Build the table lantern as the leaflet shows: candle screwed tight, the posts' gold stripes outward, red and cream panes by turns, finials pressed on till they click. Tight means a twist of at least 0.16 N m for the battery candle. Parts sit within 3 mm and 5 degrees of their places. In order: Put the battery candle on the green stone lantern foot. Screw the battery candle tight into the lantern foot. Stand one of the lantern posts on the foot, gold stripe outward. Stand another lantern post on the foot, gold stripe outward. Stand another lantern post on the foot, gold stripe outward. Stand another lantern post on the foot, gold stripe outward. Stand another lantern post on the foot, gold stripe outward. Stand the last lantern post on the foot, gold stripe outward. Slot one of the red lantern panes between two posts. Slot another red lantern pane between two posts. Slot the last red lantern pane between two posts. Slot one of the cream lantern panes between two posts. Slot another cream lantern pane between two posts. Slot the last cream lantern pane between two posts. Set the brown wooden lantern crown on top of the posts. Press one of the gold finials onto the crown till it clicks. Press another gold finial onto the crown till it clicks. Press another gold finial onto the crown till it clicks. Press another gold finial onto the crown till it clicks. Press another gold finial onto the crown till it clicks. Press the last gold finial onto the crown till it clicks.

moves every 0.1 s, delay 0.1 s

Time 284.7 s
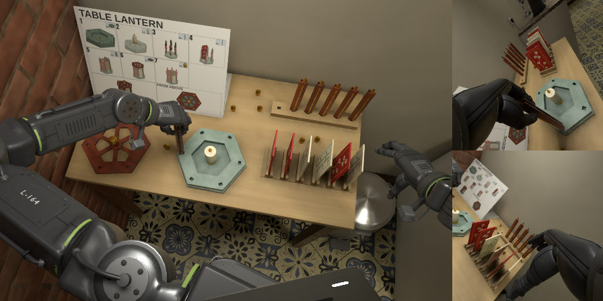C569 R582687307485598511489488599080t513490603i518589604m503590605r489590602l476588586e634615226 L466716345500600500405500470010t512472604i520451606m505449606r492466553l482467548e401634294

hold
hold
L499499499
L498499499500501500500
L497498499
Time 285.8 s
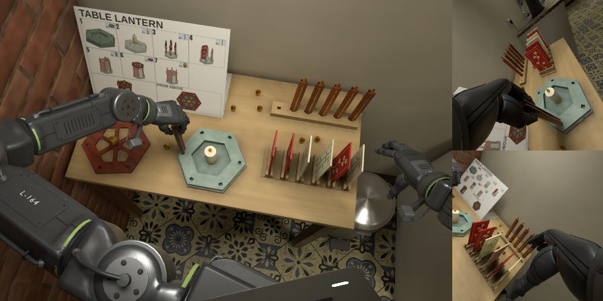C569 R582687307485598511489488599080t513490603i518589604m503590605r489590602l476588586e634615226 L465716346500600499404500472010t513473605i520452606m505449606r492466553l482467548e401634294

hold
L501500499
hold
L501501499
L500502498
L500503498
L500503498
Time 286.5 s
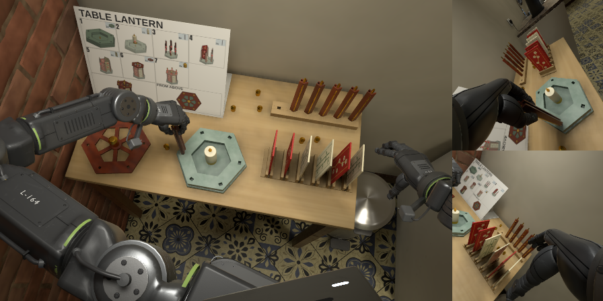C569 R582687307485598511489488599080t513490603i518589604m503590605r489590602l476588586e634615226 L465717346500600499404500472010t513473605i520452606m505449606r492466553l482467548e401634294

L501504499
L501504499
L500504499
L500504499
hold
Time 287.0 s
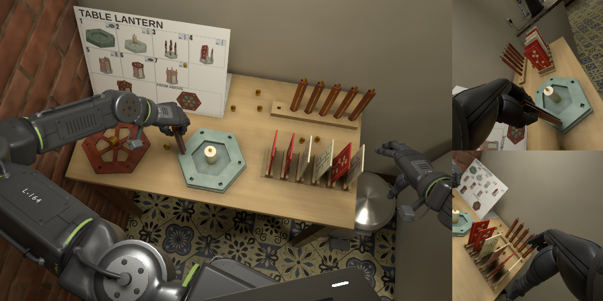C569 R582687307485598511489488599080t513490603i518589604m503590605r489590602l476588586e634615226 L465719346500600499404500472010t513473605i520452606m505449606r492466553l482467548e402634295

hold
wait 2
L501500498
L501501498
L501503498
L502504498
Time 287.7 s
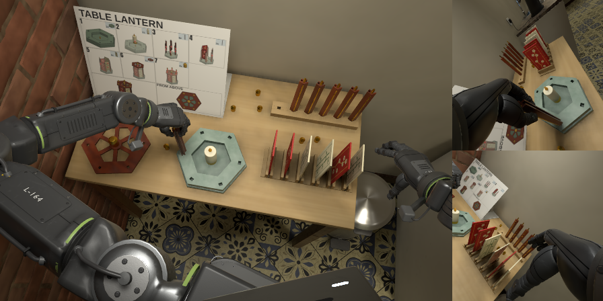C569 R582687307485598511489488599080t513490603i518589604m503590605r489590602l476588586e634615226 L466720345500600499404500472010t513473605i520452606m505449606r492466553l482467548e402634296

L502504498
L502503497t501497499i500501500
L501502498t500499500m500501500
Lt500501500i500499500m500499500
Lt500501500i500499500m500498500
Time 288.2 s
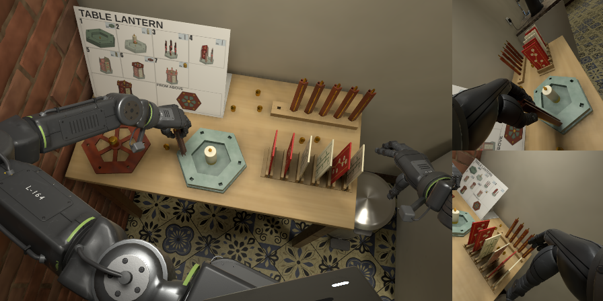C569 R582687307485598511489488599080t513490603i518589604m503590605r489590602l476588586e634615226 L466721345500600499404500472010t513473605i520451606m505449606r492466553l482467548e403634296

Lt500502500i500498500m500497500
Lt500503500i500497500m500497500
Lt500505500i500493500m500495500
Lt500508500i500490500m500492500r500500501l500500501
Lm500494500r500500502
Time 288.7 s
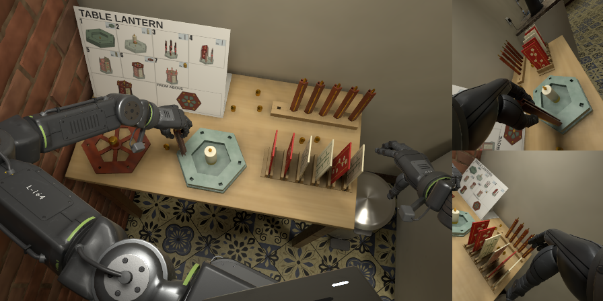C569 R582687307485598511489488599080t513490603i518589604m503590605r489590602l476588586e634615226 L466721345500600499404500472020t513478605i520446606m505444606r492466553l482467548e403634297

Lt500503499
Ll500500501
Lr500500501l500500501
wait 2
L500493498
L500486498
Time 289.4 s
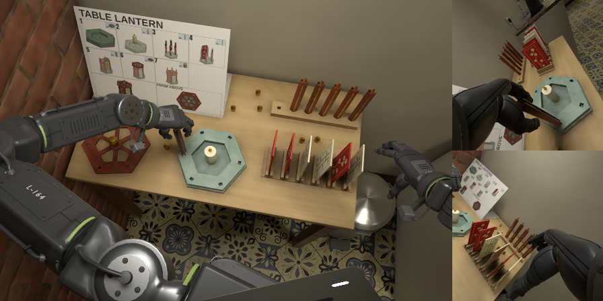C569 R582687307485598511489488599080t513490603i518589604m503590605r489590602l476588586e634615226 L466721345500600499404500472030t513482604i520439606m505439606r492466555l482467550e403634296

L500475499
L501466499
L505459501500498500500
L510456503500495500500
L522458508500490500500
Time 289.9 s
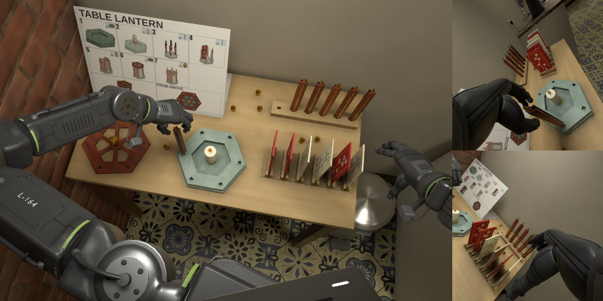C569 R582687307485598511489488599080t513490603i518589604m503590605r489590602l476588586e634615226 L467711345501600500404500471030t513482604i520439606m505439606r492466555l482467550e399633291

L534464514500483501500
L548473520500476501500
L559482525500469501500
L567491527501464500500
L572496528501461499500
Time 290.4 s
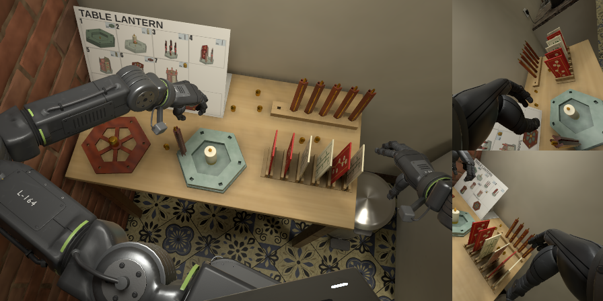C569 R582687307485598511489488599080t513490603i518589604m503590605r489590602l476588586e634615226 L481699352498600498416498446030t513482604i520439606m505439606r492466555l482467550e406631302

L574499529502459498500
L575500529502459498500
L575501529503458499500
L575502529502458499500
L574503529502458500500
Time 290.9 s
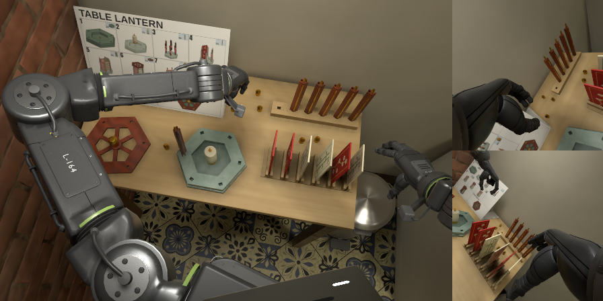C569 R582687307485598510489488599080t513490603i518589604m503590605r489590602l476588586e634615226 L509700363499600498455498411030t513482604i520439606m505439606r492466555l482467550e433633323

L574503529502459500500
L573503527501458500500e607507520
L571503525501459500500e612498509
L564503522501462500500e609493498
L555504519502467501500e601497488
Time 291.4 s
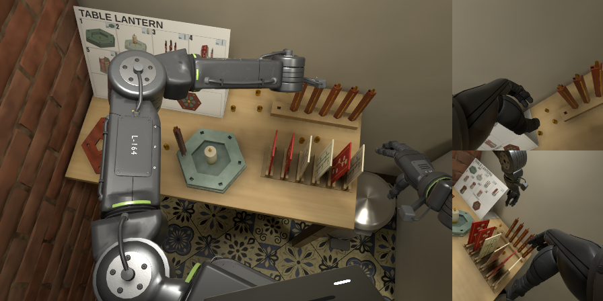C569 R582687307485598510489488599080t513490603i518589604m503590605r489590602l476588586e635615226 L537701375500600498508498400030t513482604i520439606m505439606r492466555l482467550e472635330

L539505514502475500500e577501485
L525506508502484500500
L512505504501491500500
hold
hold
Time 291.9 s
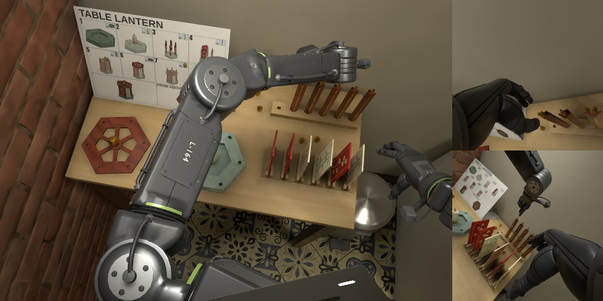C569 R582687307485598511489488599080t513490603i518589604m503590605r489590602l476588586e635615226 L551703379500600499535499406030t513482604i520439606m505439606r492466555l482467550e493635326

hold
hold
hold
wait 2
L497499499
hold
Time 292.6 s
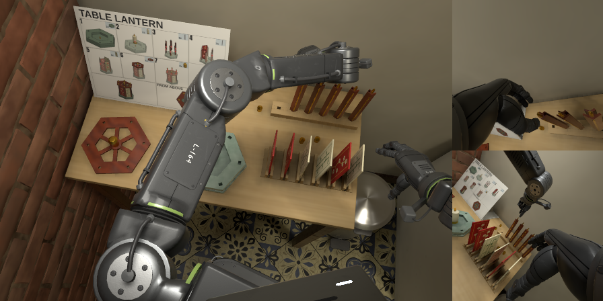C569 R582687307485598511489488599080t513490603i518589604m503590605r489590602l476588586e635615226 L551704380500600500535500406030t513482604i520439606m505439606r492466555l482467550e493636326

L497499499
hold
hold
hold
L498505500
L498511500
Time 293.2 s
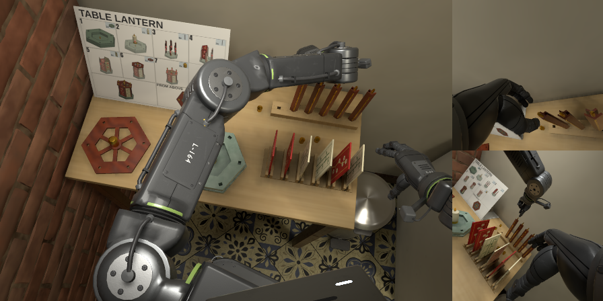C569 R582687307485598511489488599080t513490603i518589604m503590605r489590602l476588586e635615226 L550704380500600500535500406030t513482604i520439606m505439606r492466555l482467550e493636326

L498521501
L498529501
L498534500
L498533500
L499527499
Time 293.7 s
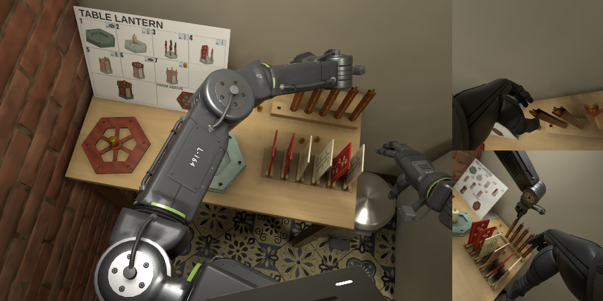C569 R582687307485598511489488599080t513490603i518589604m503590605r489590602l476588586e635615226 L550714380500600499535499406030t513482604i520439606m505439606r492466555l482467550e495643324

L498519499
L498511499
hold
hold
Lt500498500i500505499m500504499
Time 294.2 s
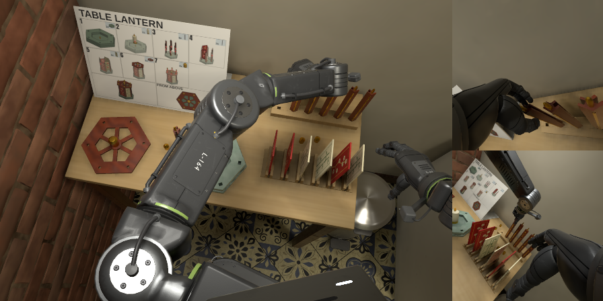C569 R582687307485598511489488599080t513490603i518589604m503590605r489590602l476588586e635615226 L550720380500600499535500406030t513482604i520439606m505439606r492466555l482467550e497646323

Lt500496500i500507499m500506499
Lt500496500i500506500m500506500
Lt500496500i500504500m500505500
Lt500496500i500504500m500505500
Lt500496500i500505500m500505500
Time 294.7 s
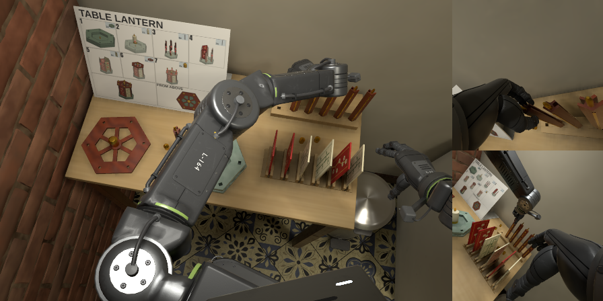C569 R582687307485598511489488599080t513490603i518589604m503590605r489590602l476588586e635615226 L550720380500600500535500406017t513477604i520447605m505447605r492466555l482467550e497646323

Lt500496500i500505500m500505500
Lt500496500i500505500m500505500
Lt500501500i500505500m500500499
Li500505500m500500499
Lt500498500m500502500
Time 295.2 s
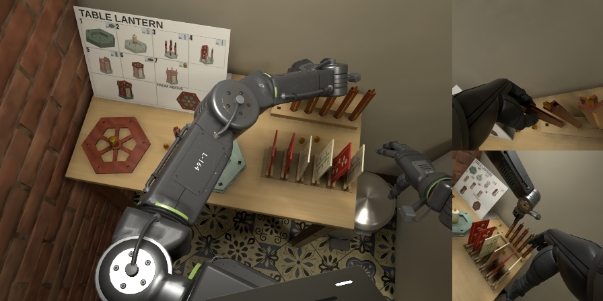C569 R582687307485598511489488599080t513490603i518589604m503590605r489590602l476588586e635615226 L550720380500600500535500406011t513476605i520454606m505450605r492466555l482467550e497646323

L499497499t500494499i499500499m500503500r500500499
L499495498r500500498l500500499
L499491498i499500499m500503499l500500498
L498487499
L498484499r500499499
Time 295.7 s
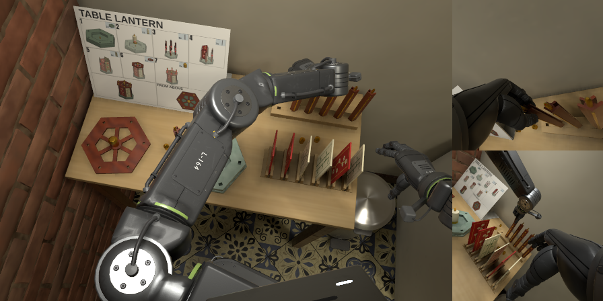C569 R582687307485598511489488599080t513490603i518589604m503590605r489590602l476588586e635615226 L550718380500600500535500406010t513475605i520453605m506451606r492466553l482467548e496645323

L498484499
L498486499
L498489499500499500500
L499492499
hold
